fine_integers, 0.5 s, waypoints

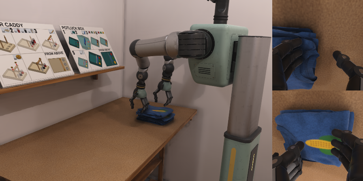R 475 -185 920, 13 5 -99, -97 -19 -14, 56, tips 0 -37 145, 23 37 147, 0 36 146, -23 36 146. L 588 -75 871, 13 -3 -99, 98 19 12, 64, tips 0 42 145, 23 -40 146, 0 -40 146, -23 -40 146. Base. Camera -416 1183 1363, 62 -76 -22, -77 -64 4
47547,-18475,91964,-23326,19106,-1068,5574,0,-3746,14460,2303,3675,14658,0,3598,14617,-2303,3599,14630,58764,-7510,87099,19293,23277,857,6383,0,4185,14497,2303,-3996,14628,0,-3968,14611,-2303,-3975,14632,0,0,0

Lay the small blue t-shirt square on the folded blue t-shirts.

41552,-14376,89704,-22895,18759,-2030,6020,0,-3944,14476,2303,3829,14655,0,3816,14634,-2303,3817,14647,58847,-7517,87058,19272,23266,894,6337,0,4158,14502,2303,-3942,14628,0,-3885,14618,-2303,-3975,14733,8,-14,-5
